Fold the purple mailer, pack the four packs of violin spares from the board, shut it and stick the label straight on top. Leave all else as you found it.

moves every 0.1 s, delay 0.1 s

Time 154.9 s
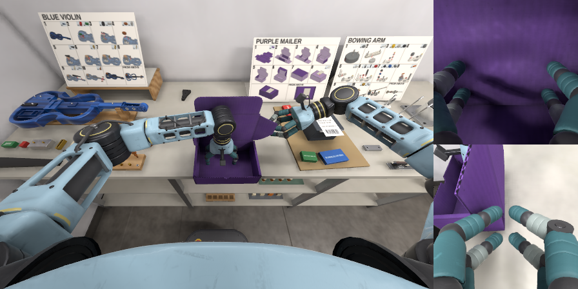C555 R552600339415553493497508600010t518487631i519513631m481513631r481487631e621563270 L506629323500600500400500497090t519553631i519447631m481447631r481554631e434571299 E500555

R478499491t500487500i500505500m500505500r500495500
R475500496t500477499i500515500m500515500r500485500 Lr500498500
R474500499t500486500i500506500m500506500r500494500
R473500502 Li500498500
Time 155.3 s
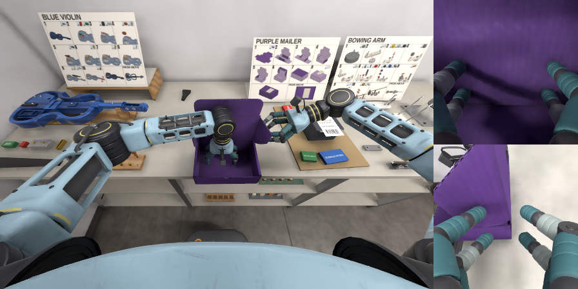C555 R546600336415553493497508600040t518469630i519525632m481525632r481475631e621563269 L506629323500600500400500497090t519553631i519447631m481447631r481554631e434571299 E500555

R474500505t501502501i500494500m500494500r500506500e492501513
R474500507t500511501i500494500r500506500 Lt500499500
R476500509t500512501i500489500m500489500r500511500
R479501511t500512500i500488499m500488499r500512499 Lr500498501
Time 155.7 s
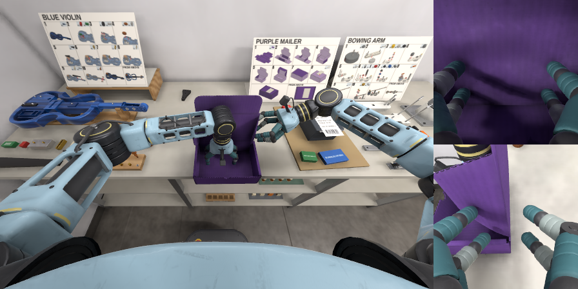C555 R538600337415552492496509600046t519463631i519526632m481526632r481474631e619564273 L506630323500600500400500497090t519553631i519447631m481447631r481553631e434571299 E500555

R482501511t500499500i500494500m500494500r500506500 Lt500499501
R488501509i500494500m500494500r500506500
R493501505t500503500i500496499m500496499r500503499
Rt500509499i500492497m500492497r500508497
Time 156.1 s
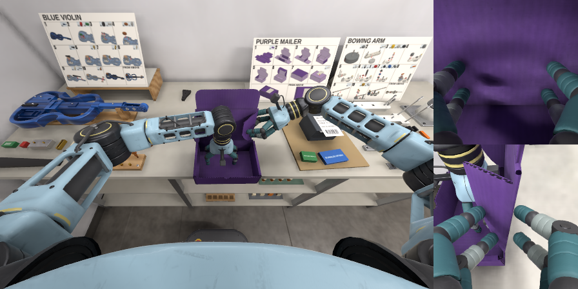C555 R533600340415552492496509600032t518469631i519517631m481517631r481483631e616565277 L506630323500600500400500497090t519553631i519447631m481447631r481553631e434571299 E500555

Li500498501
hold
Rr500507498
Ri500496498m500498499r500508497
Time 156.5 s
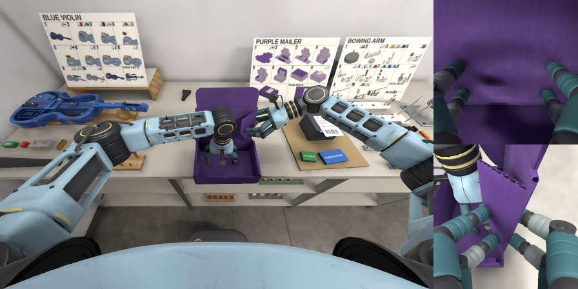C555 R532600340415553492496509600019t518476630i519512629m481510629r481485630e615565278 L506630323500600500400500497090t519553631i519447631m481447631r481553631e434571299 E500555

Rt500503499i500495498m500497499 Lt500499500
Rt500504499i500494497m500496498r500510497
Rt500504499i500493497m500495498r500511496
Rt500504499i500492497m500495498r500512496
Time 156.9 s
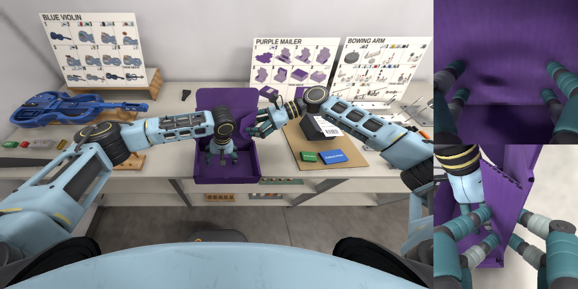C555 R532601340415553493497509600017t518478630i519511629m481508628r481485630e615565278 L506630323500600500400500497090t519553631i519447632m481447631r481553631e434571299 E500555

R501500500m500495498 Li500499499r500499500
R506499496t500501500i500499499m500501500r500506497
R514498491t500496501i500510502m500512502r500496500
R526497489t500488502i500522503m500524504r500484501 Li500499500
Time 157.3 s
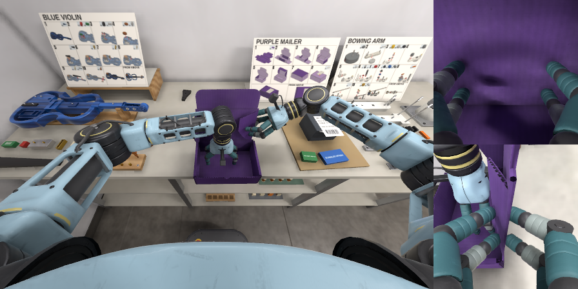C555 R532601340415553493497509600009t518482629i519507628m481506627r481487630e616565277 L506630323500600500400500497090t519553631i519447631m481447631r481553631e434571299 E500555

R538496490t500488502i500522503m500523503r500481502
R549489494t500490501i500517502
R554484497t500496500i500508500m500507500r500493500
R542484499t500499500i500502500 Lm500501501
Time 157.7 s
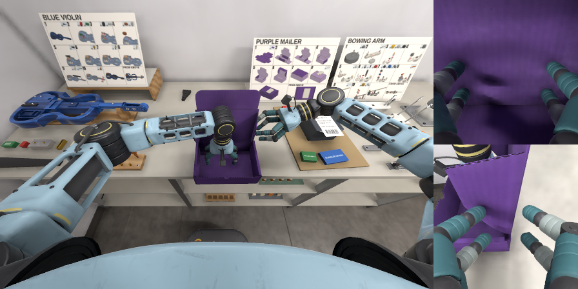C555 R543599337415553493497508600043t518469631i519528631m481528631r481472631e620563271 L506630323500600500400500497090t519553631i519447631m481447631r481553631e434571299 E500555

R524490500t500501500r500499500
Lr500499501
R502499500t500501500
hold
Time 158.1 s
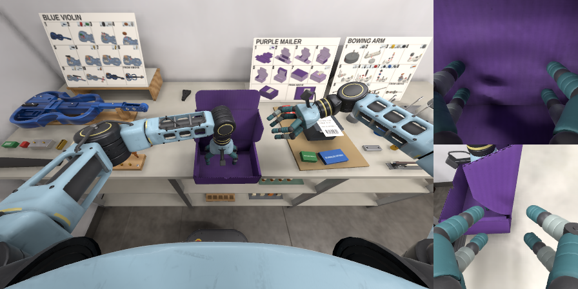C555 R554595337415553493497508600046t518468631i519531631m481530631r481469631e623561268 L506630323500600500400500497090t519553631i519447631m481447631r481553631e434571299 E500555

hold
R499504493499500500500t500488500i500512500m500513500r500488500
R498509487497500500500t500494500i500506500m500506500r500494500
R496512483t500484500i500517500m500517500r500484500
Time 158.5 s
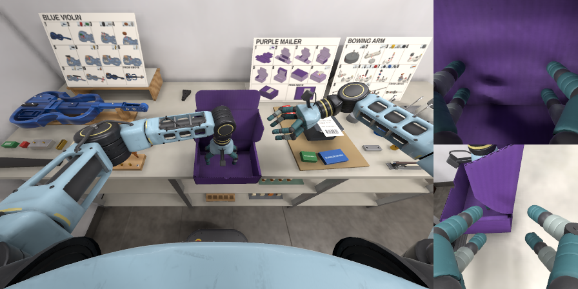C555 R554596336415553493497509600055t518464631i519535631m481535631r481465631e623561268 L506630323500600501400500497090t519553631i519447631m481447631r481553631e434571299 E500555

R493512485496499500500t500496500i500506500m500505500r500495500
R486509497
R479506507t500499500m500499500
R474503511t500504500i500492500m500492500r500508500e491504517
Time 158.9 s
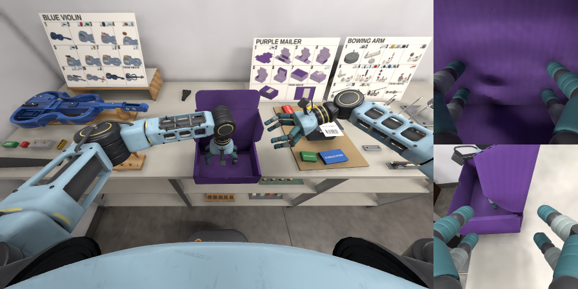C555 R551599332415552490496512599070t518457631i519543631m481543631r481457631e624561266 L506630323500600501400500497090t519553631i519447631m481447631r481553631e434571299 E500555

R473501508t500504500i500496500m500495500r500505500 Li500499501
R473500506i500496500
R474500505t500509500i500495500m500495500r500505500
R473501506t500501500m500495500r500505500
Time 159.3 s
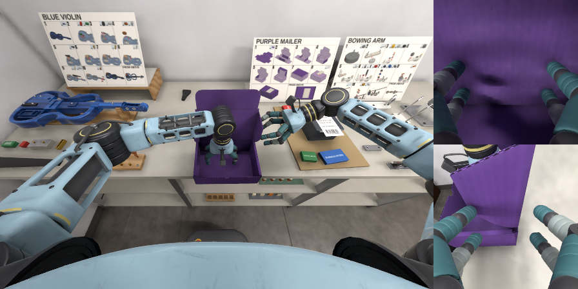C555 R543599335415552490496513599063t518460631i519539631m481538631r481462631e621563271 L506629323500600500400500497090t519553631i519447631m481447631r481553631e434571299 E500555

R474501507t500499500i500490500m500490500r500510500 Lm500500499
R474501509i500488500m500488500r500512500
R476501510t500499500i500488500m500488500r500512500 Li500499500
R480501512i500487500m500488500r500512500 Lr500499500
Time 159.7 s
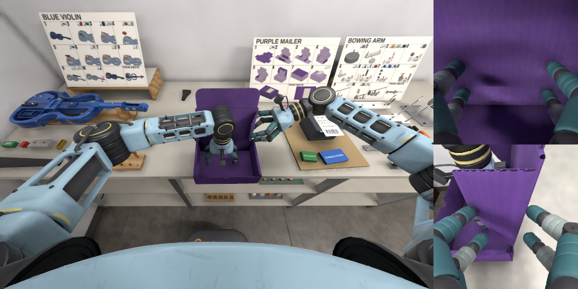C555 R535600337415552489496513599053t518459631i519529632m481528631r481472631e618564275 L506629323500600500400500497090t519553631i519447632m481447631r481553631e434571299 E500555

R484501513i500487500m500487500r500512500
R489501510t500506500i500493498m500493498r500507498
Rt500506499i500496497
Rt500510499i500495497m500495497r500509496
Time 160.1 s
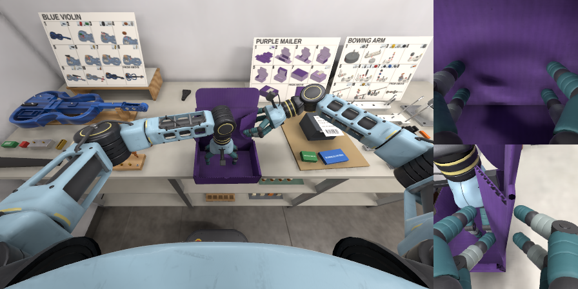C555 R530600340415552489496513599038t518462631i519516631m481516631r481480631e614566280 L506629323500600500400500497090t519553631i519447631m481447631r481553631e434571299 E500555

Rt500508499i500493498m500494498r500511497 Lm500500501
Rt500508499i500492498m500492498r500512497
Rt500507499i500492498m500492498r500514496
Rt500507499i500491497m500491497r500515495 Lr500499501
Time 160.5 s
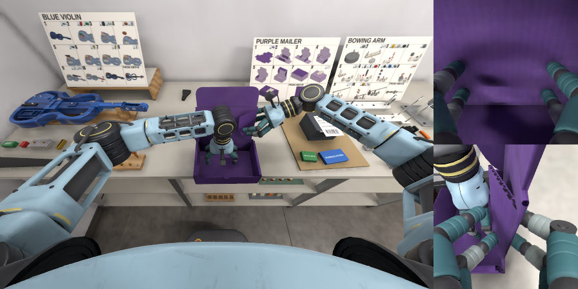C555 R529600341415552490496513599022t518472630i519510628m481510628r481484630e613566280 L506629323500600500400500497090t519553631i519447631m481447631r481553631e434571299 E500555

Rt500507499i500491497m500491497r500516495
Rt500507499i500490497m500491497r500517494 Li500500499
Rt500506499i500490496m500492497r500518493 Li500500499
Ri500490496m500491497r500519492 Li500500499
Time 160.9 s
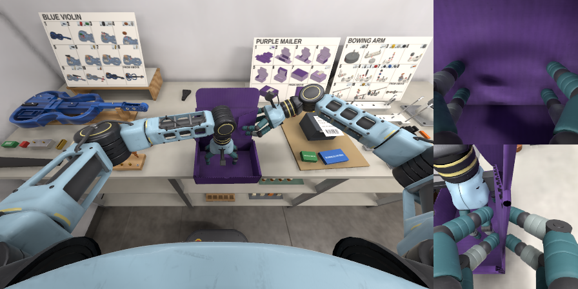C555 R529600341415552490496513599009t518480629i519505628m481504627r481486631e613566280 L506629323500600500400500497090t519553631i519447631m481447631r481553631e434571299 E500555

Rt500503499i500489495m500491496r500521491 Li500500501
Rt500503499i500489494m500490495r500522490 Li500500501
Rt500504499i500488494m500489494r500524489
Ri500487493m500488493r500525488
Rt500505498i500486492m500487492r500526487
Rt500505498i500485491m500486491r500527486
Rt500506498i500484490m500485491r500528485 Lt500499501
Rt500506497i500483489m500484490r500529484
R501500500t500505498i500487492m500487493r500523489
R504500496t500502500i500495498m500496498r500508497 Lr500499500
